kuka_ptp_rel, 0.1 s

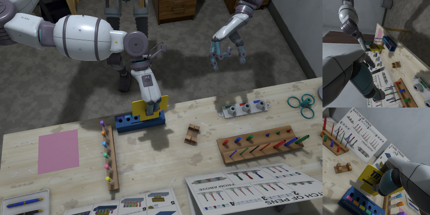R joints 124 16 -96 103 47 -77 77, 743 172 179, 16 -6 -99, 95 29 14, 0, tips 21 48 153, 29 66 153, 6 65 154. L joints -13 74 57 127 93 -48 -69, 603 470 273, 74 21 -64, -27 96 0, 61, tips 21 -2 153, 21 -114 154, 8 -54 93. Torso joints 399. Base. Camera 1138 203 987, -44 1 -90, 1 100 1

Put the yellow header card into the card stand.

R: PTP_REL {A1 -0.08, A2 0.92, A3 -0.32, A4 0.73, A5 -0.42, A6 0.08, A7 0.66}
L: PTP_REL {A1 0.04, A2 -0.01, A3 0.08, A4 0.05, A5 0.00, A6 -0.07, A7 0.06}
L: GRIP(61.7)
